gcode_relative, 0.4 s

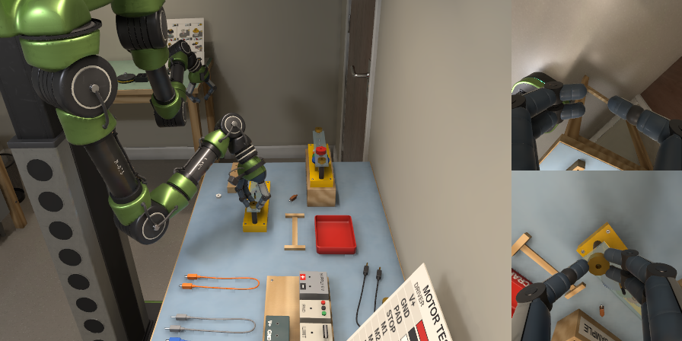R 375 65 99, 0 1 -100, -82 57 1, 17, tips 0 -17 145, 12 17 146, -12 16 147. L 100 759 141, 0 0 -100, 85 53 0, 22, tips 0 20 130, 12 -19 130, -12 -19 131. Base. Camera 499 -1005 851, -9 85 -51, 100 7 -5

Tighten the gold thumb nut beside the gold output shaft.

T1 G91 G1 X0.0 Y0.0 Z0.0 A0.0 B0.0 C-0.7 S2.5
T2 G91 G1 X0.0 Y0.0 Z0.0 A0.0 B0.0 C0.0 S22.2
